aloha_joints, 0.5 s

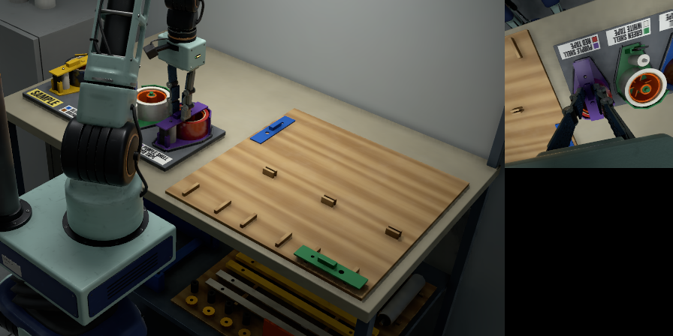R joints -28 30 -2 101 2 49 25, 468 223 96, -2 0 -100, 0 100 0, 24. Torso joints 354. Base. Camera -630 -768 954, 67 47 -57, 61 -79 7
[-0.490, 0.529, -0.031, 1.768, 0.032, 0.858, 0.440, 0.17, 0.354, 0.000, 0.000, 0.000]

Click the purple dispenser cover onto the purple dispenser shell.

[-0.478, 0.474, -0.043, 1.788, 0.036, 0.895, 0.454, 0.17, 0.354, 0.000, 0.000, 0.000]
